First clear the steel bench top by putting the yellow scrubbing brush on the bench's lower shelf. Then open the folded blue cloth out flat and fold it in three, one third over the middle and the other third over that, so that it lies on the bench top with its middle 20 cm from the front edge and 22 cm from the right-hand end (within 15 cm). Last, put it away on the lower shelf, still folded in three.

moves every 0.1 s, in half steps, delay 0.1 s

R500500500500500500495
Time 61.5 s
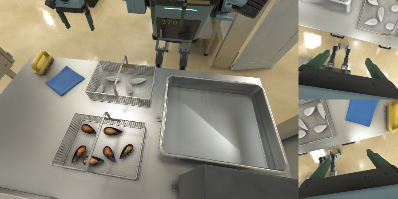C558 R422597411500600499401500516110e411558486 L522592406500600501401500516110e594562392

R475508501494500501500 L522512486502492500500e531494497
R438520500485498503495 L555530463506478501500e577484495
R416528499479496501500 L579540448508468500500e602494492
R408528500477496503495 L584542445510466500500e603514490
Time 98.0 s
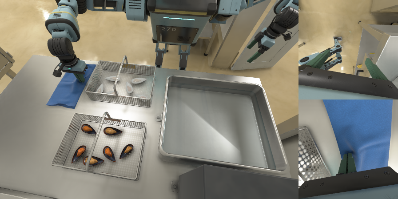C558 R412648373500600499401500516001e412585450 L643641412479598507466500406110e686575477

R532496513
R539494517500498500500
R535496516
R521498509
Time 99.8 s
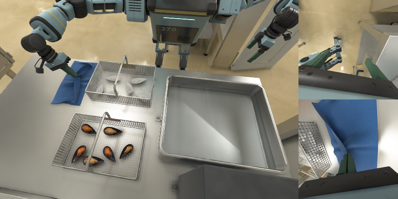C558 R402644379543590495410543508001e410592452 L643641412479598507466500406110e686575477

R437500506503500523500
R437500508503500533500
R437498506504500538500
R435498506506500538500
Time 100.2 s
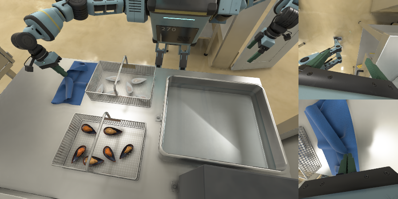C558 R387644380527596497404527509001e412590448 L643641412479598507466500406110e686575477

R433500505503500540500
R431502507503500540500
R426502508504500538500
R424502508504500538500
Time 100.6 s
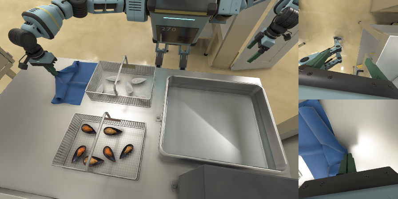C558 R372644382499600500401499510001e412588448 L643641412479598507466500406110e686575477

R426504508504500538500
R431506507504500538500
R431512507504500538500
R435514506505498534523
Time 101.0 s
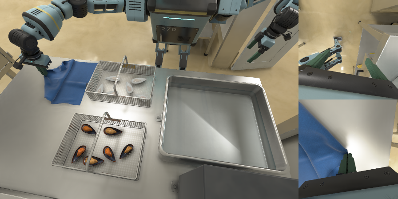C558 R357645383472596502405472510001e413589447 L643641412479598507466500406110e686575477

R458508503501500521500
R485500501500500508500
hold
R500494502
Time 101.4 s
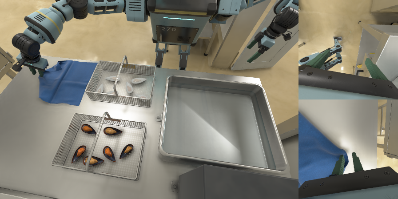C558 R349646384460591504409460509024e413589447 L643641412479598507466500406110e686575477

R487478501
R479456503
R490442510499502494500
R508436518497502485503
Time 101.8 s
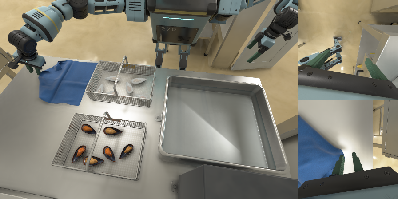C558 R347640385460592504409460509024e414588445 L643641412479598507466500406110e686575477

R529432527497502477500
R542430532496504470500
R550428532497504469500
R552426532497504469504
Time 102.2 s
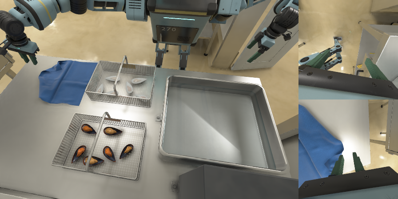C558 R352627390474597502404474512027e414583448 L643641412479598507466500406110e686575477

R552426534497506469500
R548432531496504470500
R531458519498502481500
R512484509
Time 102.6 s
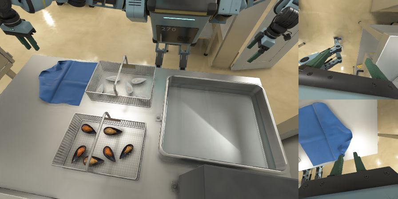C558 R363612397496600500401497514031e414577453 L643641412479598507466500406110e686575477

R502500500
hold
hold
R498522471489492502503
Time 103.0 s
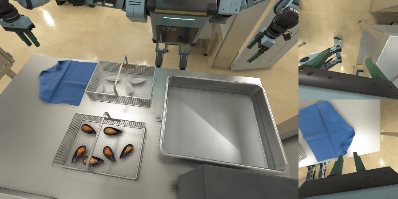C558 R364610398500600499401500515031e414576453 L643641412479598507466500406110e686575477

R496546444478482505500
R493558433474476508500
R493554431471476510500
R495552431471478510500
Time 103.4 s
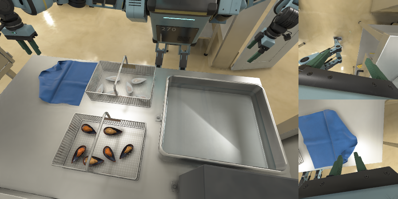C558 R363619386496599485400497502034e411581455 L643641412479598507466500406110e686575477

R495552429472478508503
R495554429472476508500
R495554431471476510500
R495552433471478510500
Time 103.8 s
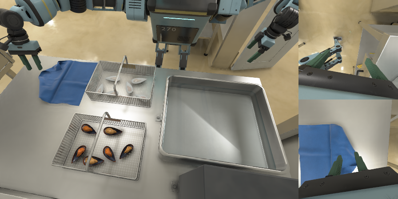C558 R362630371495593464402489486037e410588453 L643641412479598507466500406110e686575477

R496550438474478508500
R498548454482484506500
R499546475489492504503
R498540489
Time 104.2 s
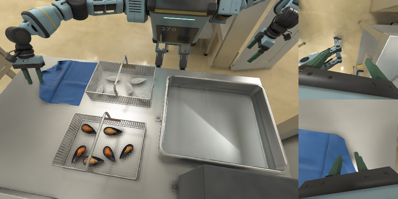C558 R362640361496587451405482476037e410594450 L643641412479598507466500406110e686575477

R498536498498500500490
R504522501
R508510502500500500481
R510502502
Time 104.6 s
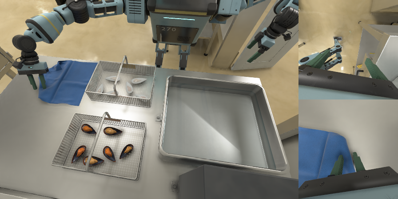C558 R362647360496586449405481476021e409597451 L643641412479598507466500406110e686575477

R511502505500500500491
R512504503
R512502503500500500495
R510500502
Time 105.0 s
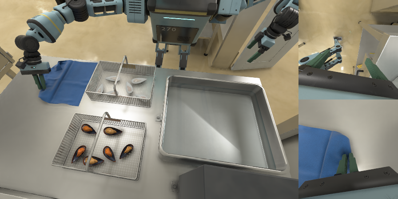C558 R364648360496586449405481476008e409596453 L643641412479598507466500406110e686575477

R505498503
hold
R502498500
R504488501
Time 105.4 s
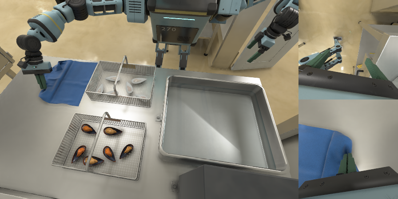C558 R365647361496586449405481476002e408596455 L643641412479598507466500406110e686575477

R503480503
R503484503
hold
hold
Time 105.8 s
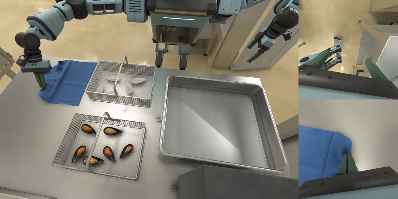C558 R366644361496586448405481476002e408595456 L643641412479598507466500406110e686575477

R498500500
hold
hold
hold
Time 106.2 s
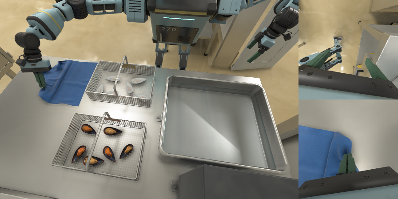C558 R366644361496586449405481476002e408595456 L643641412479598507466500406110e686575477

hold
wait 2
R504484501505496513500
R508470502510494527500
R510464502511494533500
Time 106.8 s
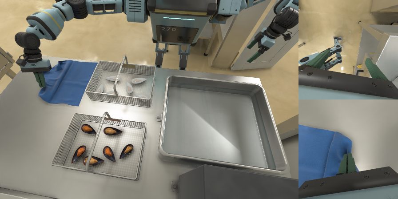C558 R366643361493586450406478474002e408594456 L643641412479598507466500406110e686575477

R509466504511494533500e499478512
R509466504511496533500e499484512
R509466506509500533500e499484512
R510468508507502534500e499482512
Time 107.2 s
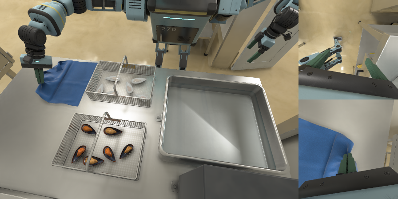C558 R368636362474586456415458468002e408589459 L643641412479598507466500406110e686575477

R512470509507504534500e502480511
R514470509507506534500
R512470509505506532500
R507482506503502521500
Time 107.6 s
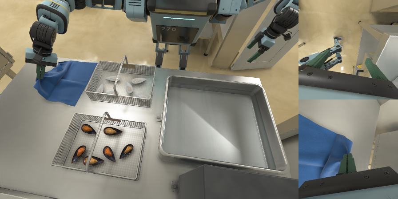C558 R371628364449577462429437469002e408584462 L643641412479598507466500406110e686575477

R502494502
hold
hold
hold
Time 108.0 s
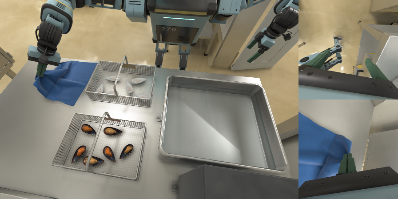C558 R371626365444574463433433468002e408583462 L643641412479598508466500406110e686575477

hold
hold
R500500500
hold
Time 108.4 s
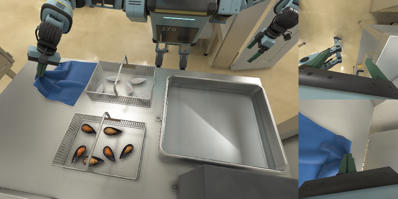C558 R371626365444574463433433468002e408583462 L643641412479598507466500406110e686575477

R502500500
R513508505
R526518512
R531526515
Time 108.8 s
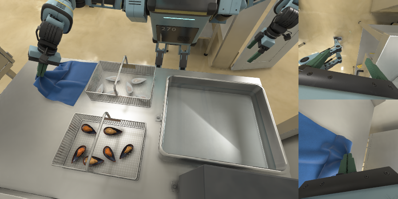C558 R373628366444574463433433468002e408584464 L643641412479598507466500406110e686575477

R529528515
R528532512
R524536512
R520538511
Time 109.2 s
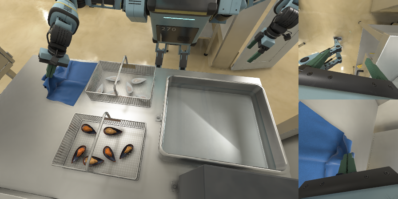C558 R379633368444574463433433468002e407585466 L643641412479598507466500406110e686575477

R517538508
R511526505
hold
hold
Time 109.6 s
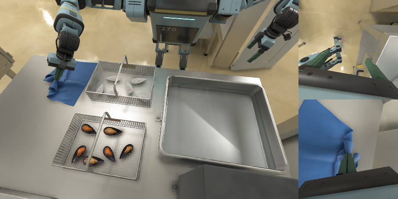C558 R383640370443574463433433468002e406587466 L643641412479598507466500406110e686575477

hold
hold
R509496504499502485500
R522494511498502471500
R527492514496502464500
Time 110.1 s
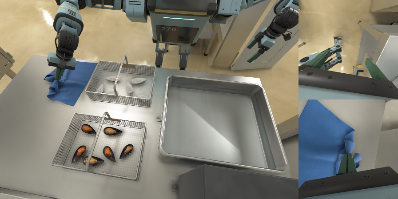C558 R385639371451579463426440469002e406588468 L643641412479598507466500406110e686575477

R527492514496502462500
R528490512498502463500
R528490511498502465500
R528490512498502465500
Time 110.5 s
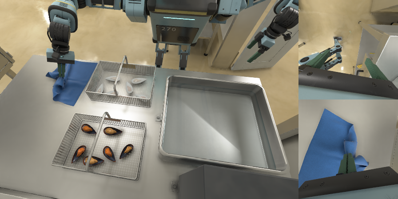C558 R391638374474588461412461471002e404589472 L643641412479598507466500406110e686575477

R526490512497502467500
R517494508499502479500
R506498501500500492500
hold
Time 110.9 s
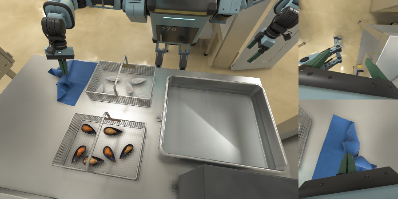C558 R394636376488591461407476473002e404591474 L643641412479598507466500406110e686575477

hold
hold
hold
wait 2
R517500516
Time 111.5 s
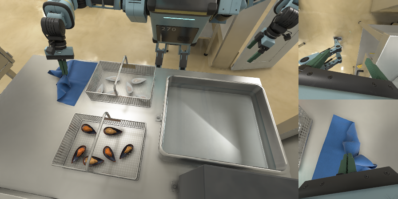C558 R394636376488591461407476472002e404591474 L643641412479598507466500406110e686575477

R534500530500500502500
R536506533502498509500
R527512525505494515500
R520516519507492522500
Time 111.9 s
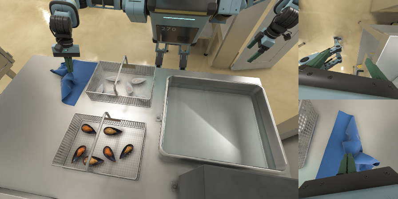C558 R400637381484591461409472471002e403593479 L643641412479598507466500406110e686575477

R517520516510492527500
R515522516510490529500
R515520514508490526523
R508510510506494518500
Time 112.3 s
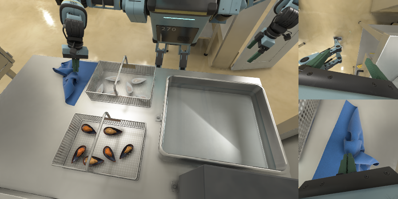C558 R404642385467588466419455462002e403593479 L643641412479598507466500406110e686575477

R503500503
hold
R502494500
R507470504
